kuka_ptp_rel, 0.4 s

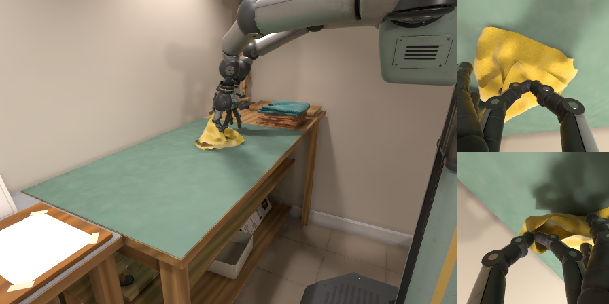R joints 93 27 -122 67 -34 -4 -16, 783 -208 913, 53 12 -84, -76 50 -41, 0, tips 0 -7 146, 23 78 145, 0 9 148, -23 78 145. L joints 87 -5 -107 50 -69 0 44, 652 -40 893, 17 -2 -98, 24 97 3, 0, tips 0 4 144, 23 -85 141, 0 -6 147, -23 -85 142. Torso joints 784. Base. Camera 103 884 1207, 46 -81 -36, -87 -49 -1

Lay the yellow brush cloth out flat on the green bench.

R: GRIP(0.6)
L: PTP_REL {A1 -0.23, A2 -1.48, A3 -0.92, A4 -2.45, A5 0.16, A6 1.19, A7 -2.19}
L: SET_thumb({thumb_x 0.0, thumb_y 6.9, thumb_z 3.5})
L: SET_index({index_x 0.0, index_y -3.0, index_z -2.0})
L: SET_middle({middle_x 0.0, middle_y -8.0, middle_z 6.0})
L: SET_ring({ring_x 0.0, ring_y -2.3, ring_z -1.2})
